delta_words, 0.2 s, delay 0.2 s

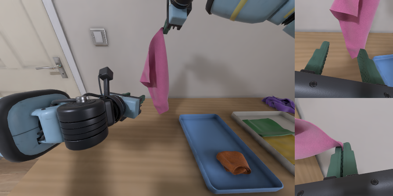R 76 -25 495, -16 57 81, 1 -82 58, 1. L -46 192 315, 31 30 90, 95 0 -32, 50. Base. Head 0 32. Camera 1196, 0 53 85, 100 0 0

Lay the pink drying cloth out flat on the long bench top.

R right 0 tipaway 0 L right 34 up 25 away 31 tipaway 2 ccw 11 B500500500
